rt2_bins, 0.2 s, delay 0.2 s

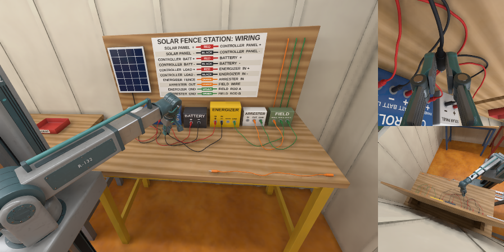R 337 572 84, -29 23 -93, -62 -79 0, 11. Base. Camera 596 -264 673, -13 83 -54, 99 12 -5

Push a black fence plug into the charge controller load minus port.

0 132 146 129 129 127 100 255 128 128 128
